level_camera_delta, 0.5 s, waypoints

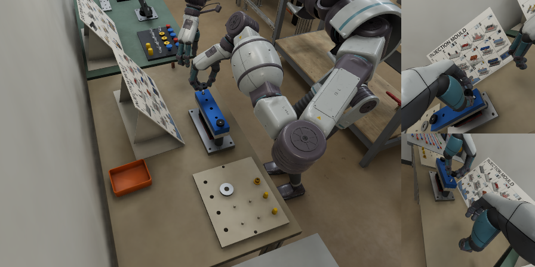R -47 745 1073, -1 100 0, -43 -1 -90, 67, tips 21 14 153, 33 102 155, 9 102 154. L 15 713 858, -3 100 -1, 94 3 33, 18, tips 21 -39 153, 34 -77 154, 8 -78 154. Base. Camera 885, 0 76 65, 100 0 0

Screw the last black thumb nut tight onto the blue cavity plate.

R501500499500500500501t500500500i500499500m500500500 L499507504499498500485t501479493i498510497m500512495 B500500500
